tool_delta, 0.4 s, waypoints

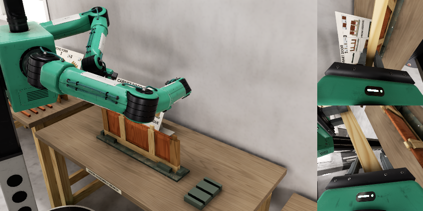R -93 667 1254, -82 55 14, 57 77 30, 60. L -235 637 1379, 34 86 38, -57 51 -65, 21. Base. Camera 1775, -1 46 89, 100 3 0

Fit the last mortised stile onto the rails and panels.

R423518471479523508500 L505498507497501500479 B500500500
